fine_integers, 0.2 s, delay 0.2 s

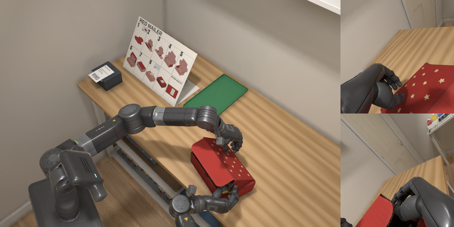R 605 -109 927, 92 35 -18, 36 -93 1, 0, tips 15 37 124, 21 52 125, 4 52 124, -12 50 122, -27 50 109. L 686 23 949, -4 -13 -99, -96 28 0, 14, tips 15 -32 124, 21 -61 126, 4 -61 126, -13 -62 122, -27 -64 109. Base. Camera 148 -468 2045, 30 55 -78, 88 -48 -1
60538,-10940,92655,-22165,-4189,-18427,0,1512,3683,12448,2084,5190,12544,418,5175,12405,-1230,5031,12216,-2738,4966,10938,68620,2279,94886,18129,-24252,1293,1437,1511,-3197,12440,2077,-6149,12578,407,-6119,12568,-1254,-6205,12179,-2728,-6403,10918,0,0,0

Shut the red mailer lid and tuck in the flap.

60557,-10956,92615,-22157,-4201,-18409,0,1504,4702,12131,2035,4603,12329,422,5061,12362,-1218,4961,12188,-2706,5027,10933,68365,2381,94539,18237,-24167,1289,462,1511,-3697,12440,2077,-5549,12578,407,-5519,12568,-1254,-5705,12179,-2728,-5903,10918,-14,-13,1
